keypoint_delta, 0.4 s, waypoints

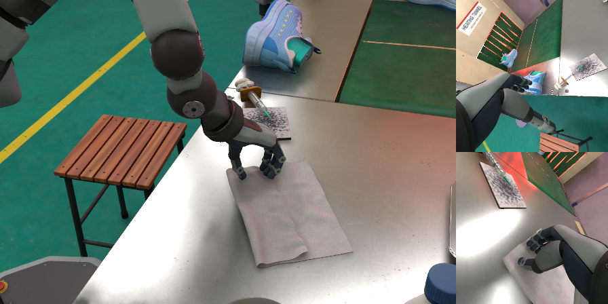R 18 529 684, 0 100 0, 92 0 40, 27, tips 13 20 104, 17 59 105, 3 59 105, -10 60 102. L -108 307 941, 0 100 0, -90 0 -43, 81, tips 13 10 103, 18 -89 104, 3 -89 105, -11 -90 102. Camera 543, -3 58 81, 100 5 0

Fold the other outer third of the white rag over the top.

R500488499504500502496500498t500499500i501500501m500500500r500500500 L500500500500500500500500500
